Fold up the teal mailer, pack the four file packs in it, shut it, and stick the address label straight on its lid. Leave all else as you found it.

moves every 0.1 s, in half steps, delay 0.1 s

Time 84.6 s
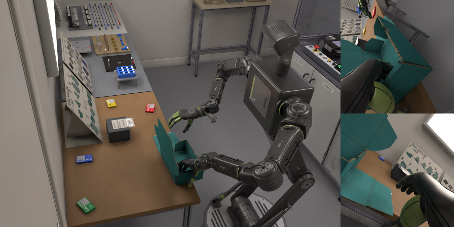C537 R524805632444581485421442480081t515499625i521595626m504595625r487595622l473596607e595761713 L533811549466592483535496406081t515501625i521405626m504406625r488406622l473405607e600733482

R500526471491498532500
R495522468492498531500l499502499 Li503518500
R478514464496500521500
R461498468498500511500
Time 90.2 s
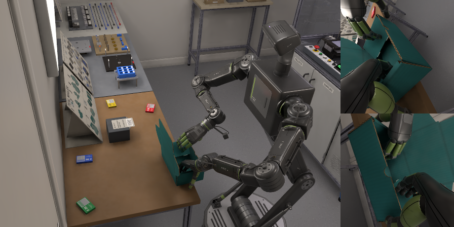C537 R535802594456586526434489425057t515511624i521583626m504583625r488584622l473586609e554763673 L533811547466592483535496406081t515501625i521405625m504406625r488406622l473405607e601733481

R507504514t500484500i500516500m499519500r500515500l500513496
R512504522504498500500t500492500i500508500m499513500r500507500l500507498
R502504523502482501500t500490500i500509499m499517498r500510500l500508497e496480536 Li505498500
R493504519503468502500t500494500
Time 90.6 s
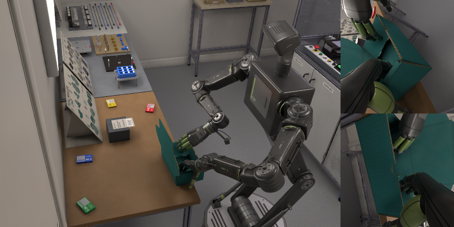C537 R537803597453581534434494425083t515499624i521596626m504599625r487595622l473595607e553762674 L533811547466592483535496406081t515501625i521405625m504406625r488406622l473405607e601733481

R486502515503464502500i500505500m500507499
R481500511502464504500m501497501
R480500509502464504500m501494501
R478500508502464504500t500502500i500497500m500493501r500498500l500499501
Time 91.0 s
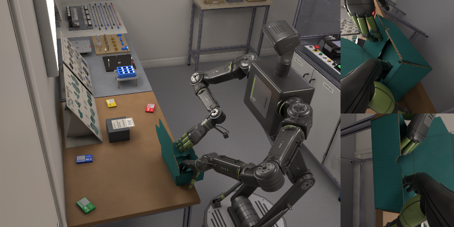C537 R533803599443579523457495410096t515493624i521603625m504605625r487601622l473600605e553755685 L533811547466592483535496406081t515501625i521406625m504406625r488406622l473405607e601733481

R477502506502464504500t500504501i500497501m500499501
R475502503501464503500t500508501i500495501m500499500r500496500l500497502
R475500498501464503500t500507501e494456527
R477500495502464504500t500506501i500495501r500497500
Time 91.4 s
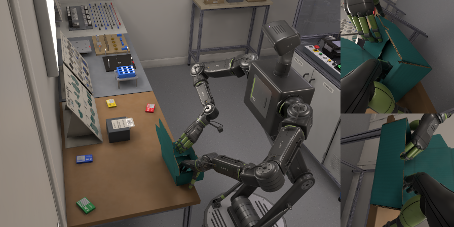C537 R529803599436577508483495402087t515499625i521600626m504601625r487598622l473597606e552746693 L533811547466592483535496406081t515501625i521406625m504406625r488406622l473405607e601733481

R475500491502462504500t500503500i500496500m500499500r500498500l500499501
R475500491503464502500t500502500m500499500r500498500
R474500488503464502500i500498500
R474500488502464504500t500502500i500498500m500498500r500498500l499499501
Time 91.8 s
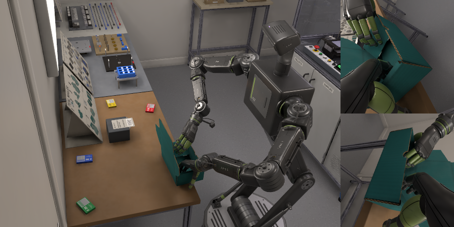C537 R524803597434575492511498401079t515503626i521596626m504600625r488595622l473595607e550738695 L533811547466592483535496406081t515501625i521406625m504406625r488406622l473405607e601733481

R477498488502464504500i500498500m500498500r500498500l499500500
R480508490502470504500i500497500
R483532494500484504500t500502499m500498500r500498500l500499500
R485544497i500498500
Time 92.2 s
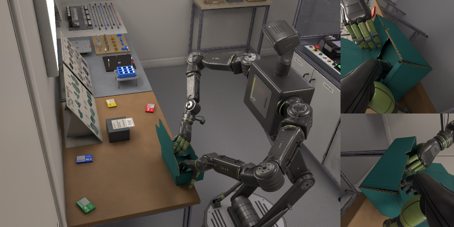C537 R519805594435573477534500406076t515505626i521594626m504598625r488593622l472594607e547734693 L533811547466592483535496406081t515501625i521406625m504406625r488406622l473405607e601733481

R486526500t500502499i500497500m500498500r500498500l500498501
R483504504t500504500i500495500m500496500r500496500l500497501
R485496505t500506500i500493500m500495500r500496500 Li505498501
R488492504t500507500i500491501m500495500r500496500l500496501
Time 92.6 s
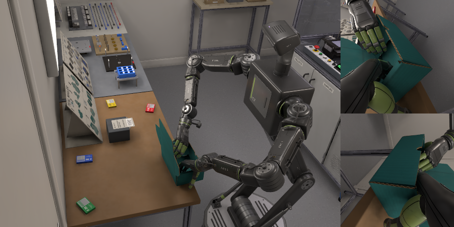C537 R517810593435572476535500406071t516508625i521594625m504595625r488590622l472591608e547736692 L533811547466592483535496406081t515501625i521405625m504406625r488406622l473405607e601733481

R490492505t500508499i499490500m500495500r500496500l500497501
R493494503t500509499i499489500m500495500r500495500l500496501
R496496502t500509499i499486500m500494500r500495500l500496500 Li506504501
Rt500508499i499484500m500493500r500495500l500495500 Li506505501
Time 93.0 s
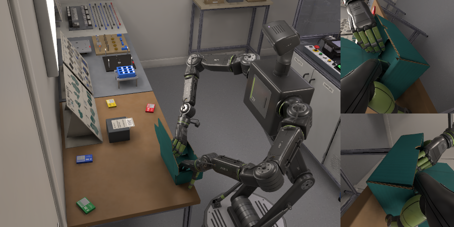C537 R516809594435572476535500406057t516517624i522590625m504589625r488585622l473587609e547735692 L533811547466592483535496406083t515501625i520401625m504406625r488406622l473405607e601733481

Rt500507499i498483499 Li506506501
Rt500506499i498483499m500495499 Li506507501
Ri498483499 Li506508501
Rt501506500 Li506509501
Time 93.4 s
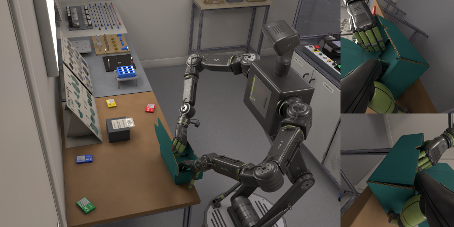C537 R515809594436573476535500406047t515523623i523587625m504584625r488581622l473583609e547735692 L533811547466592483535496406083t515501625i520401625m504406625r488406622l473405607e601733481

Rt501506499i497483499 Li506510501
Rt501507499m500498500 Li506510501
Rt501508498i497483498m500498500 Li506511501
hold
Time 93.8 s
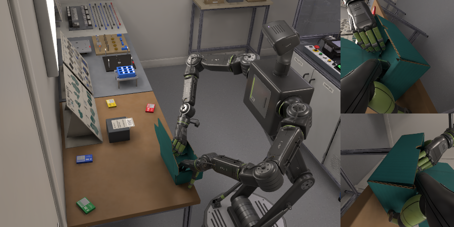C537 R515809594436573476535500406043t516525623i523585626m504582624r488581622l473583609e547735692 L533811548466592483535496406082t515501625i521403624m504406625r488406622l473405607e600733482

Rt502509498i497483498m500498500 Li506511502
Rt502510498m500498500 Li505512502
Rt502517496i497476496m500491499r500493500l500493500
Rt502518495 Li505513502
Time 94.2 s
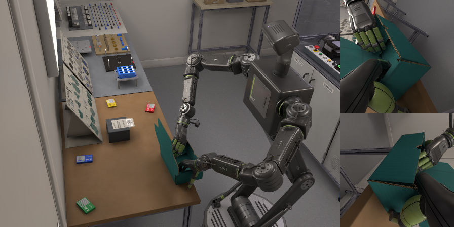C537 R515809594435573477535501406040t516526623i523583626m504580624r488581622l473583609e547735692 L532811548466592483535496406082t515501625i521403624m504406625r488406622l473405607e600733482

Rt503518495i497476496m500492499r500493500l500494500 Li505513503
Rt501521493i500487497m500492499r500493500l500493500 Li505513503
Rt500520492m500493499r500493500l500493500
Rt500522492i500490498m500493500r500494500l500493500
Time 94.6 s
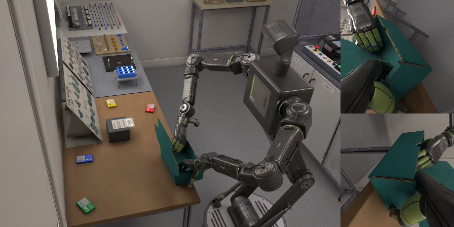C537 R514809595435572477534501406017t518534622i520564623m504569623r488571622l473573609e547735692 L533811548466592483535496406080t515501625i521408626m504406625r488406622l473405607e600733482

R502496497497496501500t500523491i500488497m500495500r500495500l500495500 Li505509501
R499496502494492501500t500524490i500486496m500495499r500496500l500496500 Li505508501
R498496503493492500500t500526489i500483495m500495499r500496500l500496500
R499496502496494500500t499524489i499482495m500494499r500496500l500496500 Li506507500
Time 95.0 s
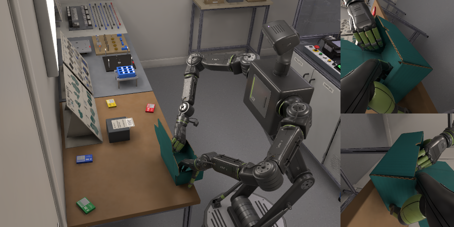C537 R514809596435571473537498407009t519539622i521563624m504563623r488565622l473567609e548735694 L533811548466592483535496406080t515501625i521408626m504406625r488406622l473405607e600733481

R502496497496496500500t499524489i499485495m500495499r500496500l500496500
R503496495t499525488i499484494m500495499r500496500l500496500
Rt499528486i500483493m500494498 Li505507501
Rt500529485i500482493m500493498r500493497l500498500
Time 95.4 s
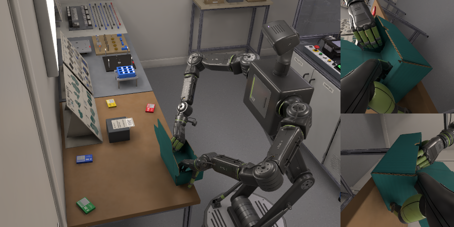C537 R513809596436571471538496408004t518541622i520559624m504560623r488561622l473562609e548735694 L532811548466592483535496406080t515501625i521407625m504406625r488406622l473405607e600733481

Rt500530484i499481493l500498500
Rt500532483i498481492m501492497l500498500
Rt500533482i498481492r501495498
R502498497499498502500t500533481i499480491l501497499
Li505507501
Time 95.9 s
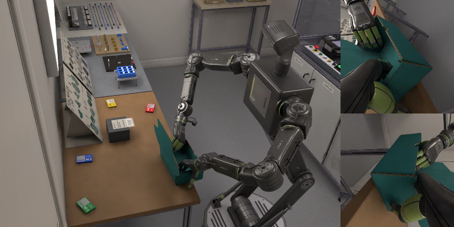C537 R513808596436571470539496408003t518540623i525558624m504559623r488559622l473560609e548735694 L532811548466592483535496406080t515501625i521406625m504406625r488406622l473405607e600733481

hold
hold
R503504499506504499500 Li505507502
R503508499510508499500
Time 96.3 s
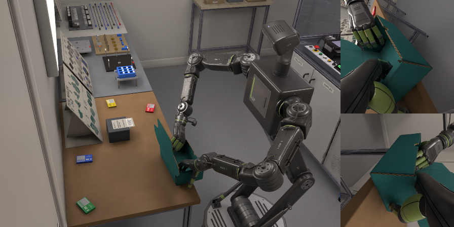C537 R513808596436571471538497408003t519539623i529556624m505558623r488558621l473559609e548735694 L532811548466592483535496406080t515501625i521406625m504406625r488406622l473405607e600733481

R503516499513512501500 Li505506502
R503522499514512504500t498534481i491481490m500493496l502499500 L510522492t500498499i503505500m500502500r500501500l500501500
R502526501512512503500 L504486505490496493500t500493501i501504500
R499528502511510502500 L499442516491492492500t500482501i500510501m500506500r500505500l500504502
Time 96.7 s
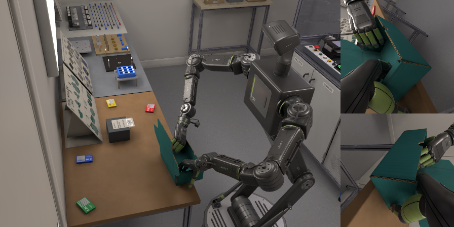C537 R514810596432571483530505405003t511539622i517557623m504558623r488559621l475558609e547736692 L534810548468593481536493407076t515499624i522408626m504407625r488406622l473406607e600733482

R497520501507506500500t508534482i503483493l499500500 L500406512495494492500t501467498i498517500m500511500r500505500l500504502
R500516504t511536479i504482492m500494498l498500500 L514402497500496488500t502465495i499518499m500511499r500506500l500505502
R498506506499496497500 L525418483510490485500t500509499i500497499m500503500l500505501
R498496506493492496500 L532438476516482482500t499518500i500494499m500499500r500504500l499502500
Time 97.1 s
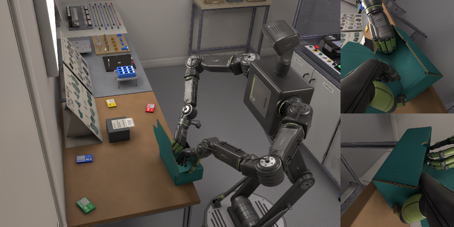C537 R514810595432571484530506405003t512539622i525557624m504558623r488558621l473558609e546736691 L536791548476595481541492409033t516468623i521424626m504417625r488413622l473411609e602723479

R501496506495494497500 L536458473518476483500m500498501l499501500
R500498504t506535480i493480491m501493497r500495498l500498500 L537474476518474488500t499506500m500501500r500503500l500502500
R483500504500502500500 L536484478518472490500i500501500m500502500r500503500l500503500
R465500503500506500500 L532486476519472489500t500499500m499500500r500503500l500503500e545492482
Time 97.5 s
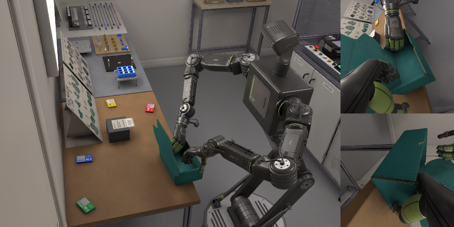C537 R512810596433572481532504405003t513540622i517558624m504559623r487558621l473558609e547735692 L544785543489599492558499418057t515489624i521417625m504416625r488416622l472414609e613720473

R454498501500506500500 L532488476519472489500t500499500i500501500m500502500l500502500
R455500500500504500500i504479491m500492497l500501500 L532488476518472490500m500501500r500502500
R455500500500506500500 L532488476518472490500t500495500i500503500m500502500l500501500
R452498500499506502500 L532488476519472489500t500500501i501500500m500501500l500501500
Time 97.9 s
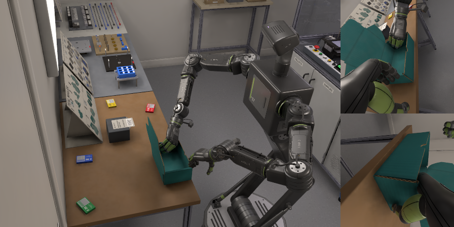C537 R502810596433573484527504404003t512540622i516558624m504559623r487558621l473558609e544732688 L551782538497600505574505433054t515487624i521419625m504418625r488419622l472416609e625719469

R451498502499506502500 L531490477518472490500t500495500i500503500m500502500
R456498502499506502500t506534480m501492496r501496499l500499500 L525490476515470491500t500502500i500499500m500501500r500499500
R473498502 L516490472510468492500l500499500
L505492470504466493500t500505500i500497500m500498500r500498500l500497500
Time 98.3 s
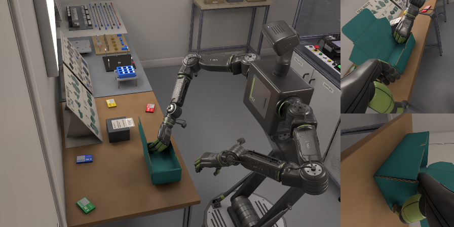C537 R493810596432572486524504403003t512540622i517558624m504559623r488558621l473558609e541731684 L556780532502599516588506453052t515486625i521419625m504419625r488418622l472417609e636719467

L495492468499466494500
L483492463493466496500t500505500i500496500m500496500r500496500
L477494462491468496500l500498500
L476498463488468497500t500505500i500495500m500495500r500495500l500496500
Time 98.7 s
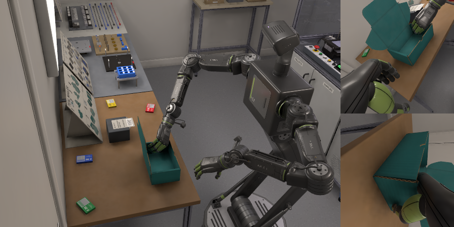C537 R492810596432572486524504403003t512540622i517558624m504558623r488558621l473558609e541731684 L553779524501599514597502477060t515491625i521415625m504416625r488415622l472413609e637718467

Rt505534481i503478490 L475498465485468497500l501498500
L474494467485466497500t500505500i500495500m500495500r500495500l501498500
L475492465487466499500l500497499
L478494464488470500500e473496504
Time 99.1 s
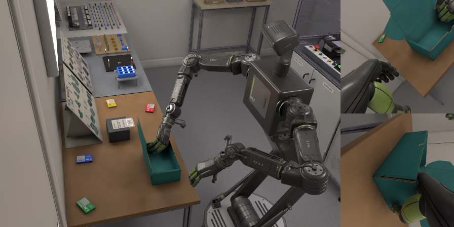C537 R492810596432572486524504403003t512540622i521558624m505558623r488558621l473558609e542731684 L547778515501600504600499502071t515496625i521410625m504410625r488410622l473409609e632719468

Rt504534481i499480490r500495498l499500500 L488496478491482499500e482496502
Le489498502
hold
Ri503479490 L501498503
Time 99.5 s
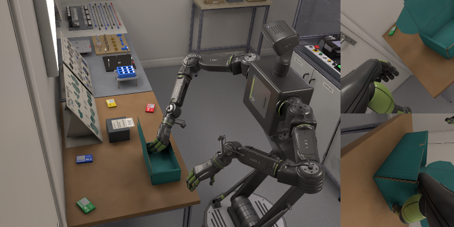C537 R493810596432572486524504403003t511540622i516558624m504558623r487558621l473558609e542731684 L546778512502600500599498511072t515497625i521410625m504410625r488409622l473407608e630718468

hold
R499506502503504502500
R499512502508510503500t503534481i498480491
R501518503511512502500
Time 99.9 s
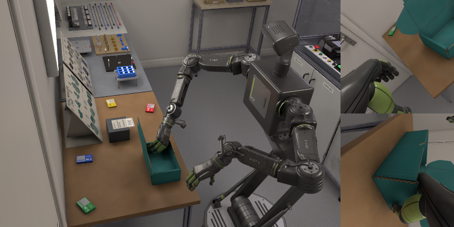C537 R492810596431571490520506402003t512539622i523557624m505558623r487558621l473558609e541732684 L546778512501600500599499510072t515497625i521410625m504410625r488409622l473407608e630718468

R501524503511510502500
R500528504509510501500
R498530506510508499500t509536479i495482492m500494498e494510480
R498532506e495504485
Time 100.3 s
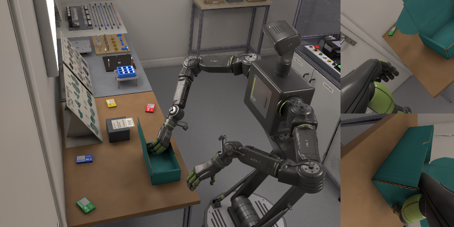C537 R493810596429570498514511402003t511539622i523557624m505558623r487558621l472558609e541733681 L546778512501600500599499510072t515497625i521410625m504410625r488409622l473407608e630718468

Re499510490
R497526508
hold
hold
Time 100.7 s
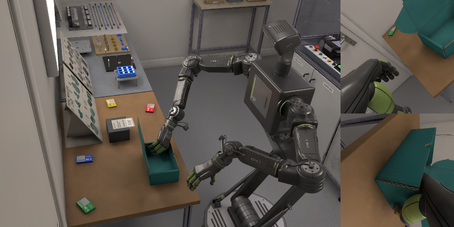C537 R493811596429571499514512402003t509539622i517558624m504558623r487558621l472558609e540732681 L546778512501600500599499510072t515497625i521410625m504410625r488409622l473407608e630718468

R496510507497496498500
R496498507491490496500t509528487i503484494m500495498r501497499
R495496504491492499500t503510496i501495498m500498499r500499500
R498498503494496501500t499499500i499501500m500501500r500501500l500501500
